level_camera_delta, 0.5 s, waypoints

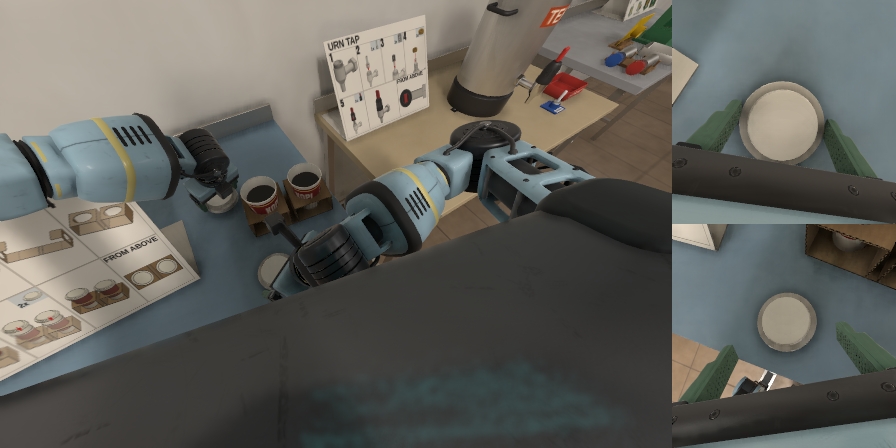R -105 445 160, -49 84 24, 46 1 89, 110. L -324 490 386, -33 91 24, 59 1 81, 90. Base. Head -19 59. Camera 523, 0 86 52, 100 0 0

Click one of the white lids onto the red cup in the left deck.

R500500500 L509384491500502500492 B500500500 E500500
